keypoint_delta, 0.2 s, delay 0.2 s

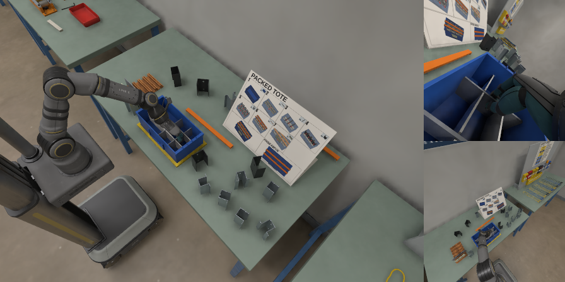R -140 977 620, 18 98 4, 65 -9 -76, 1, tips 12 33 104, 17 46 106, 3 47 105. Base. Camera 1031, 0 85 52, 100 0 0

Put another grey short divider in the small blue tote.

R500500500494502507506500493t500496500i500504500m500504500 B500500500
